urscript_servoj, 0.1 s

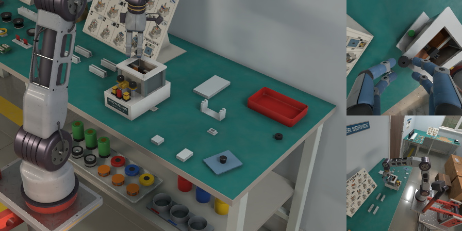R joints -10 14 95 4 73 148, 803 101 154, -5 5 -100, -75 -66 0, 34, tips 18 -25 146, 18 25 146, -18 25 146, -18 -25 147. Torso joints 156. Base. Camera -389 -1053 1100, 62 51 -59, 64 -76 2
servoj([-0.1725, 0.2367, 1.6647, 0.0646, 1.2807, 2.5789])
rq_move(187)
set_thumb([0.018, -0.025, 0.146])
set_index([0.018, 0.025, 0.146])
set_middle([-0.018, 0.025, 0.146])
set_ring([-0.018, -0.025, 0.147])
set_torso([0.156])
set_base([0.000, 0.000, 0.0000])

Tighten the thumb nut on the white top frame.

servoj([-0.1731, 0.2384, 1.6622, 0.0562, 1.2914, 2.4079])
set_thumb([0.019, -0.026, 0.146])
set_base([0.000, 0.000, -0.0004])
